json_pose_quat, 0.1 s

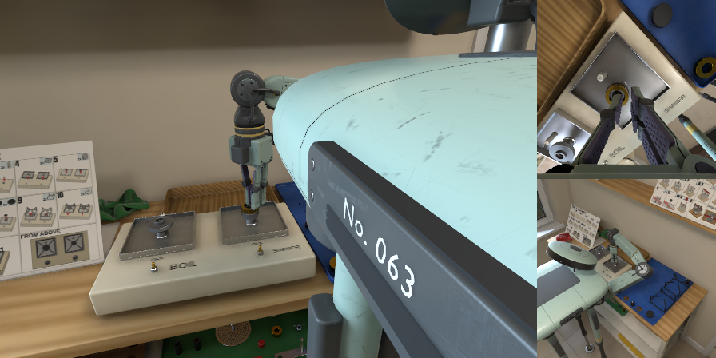R 536 184 139, 0 0 -100, -71 -71 0, 14. Base. Camera -74 233 443, 91 -13 -39, -15 -99 -4
{"arm": {"position": [0.536, 0.184, 0.139], "rotation": [0.000, -0.924, 0.383, 0.001], "gripper": 0.014}, "base": [0.000, 0.000, 0.000]}

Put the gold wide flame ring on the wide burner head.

{"arm": {"position": [0.536, 0.184, 0.155], "rotation": [0.000, -0.924, 0.383, 0.000]}}
